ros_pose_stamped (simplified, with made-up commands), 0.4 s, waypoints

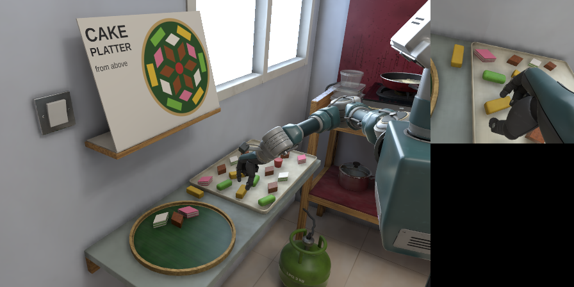R 474 -270 73, 12 11 -99, 70 -71 1, 25, tips 15 19 124, 15 75 126, 7 44 74, -10 40 66, -21 39 60. Base. Camera 238 673 666, 31 -85 -42, -94 -34 1
pose: {position: {x: 0.4736, y: -0.2703, z: 0.0731}, orientation: {x: -0.922, y: -0.377, z: -0.079, w: 0.029}}
gripper: {position: 0.0253}
thumb: {thumb_x: 0.0149, thumb_y: 0.0188, thumb_z: 0.1243}
index: {index_x: 0.0151, index_y: 0.0747, index_z: 0.1255}
middle: {middle_x: 0.0066, middle_y: 0.0435, middle_z: 0.0739}
ring: {ring_x: -0.0095, ring_y: 0.0403, ring_z: 0.0661}
little: {little_x: -0.0214, little_y: 0.0391, little_z: 0.0597}
base: {forward: 0.0000, left: 0.0000, turn_left: 0.000}

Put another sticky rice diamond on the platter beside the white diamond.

pose: {position: {x: 0.3837, y: -0.3670, z: 0.0629}, orientation: {x: -0.920, y: -0.377, z: -0.098, w: 0.039}}
gripper: {position: 0.0254}
thumb: {thumb_x: 0.0150, thumb_y: 0.0190, thumb_z: 0.1244}
middle: {middle_x: 0.0066, middle_y: 0.0436, middle_z: 0.0740}
ring: {ring_x: -0.0095, ring_y: 0.0405, ring_z: 0.0662}
little: {little_x: -0.0212, little_y: 0.0392, little_z: 0.0590}
base: {forward: -0.0001, left: 0.0003, turn_left: 0.000}
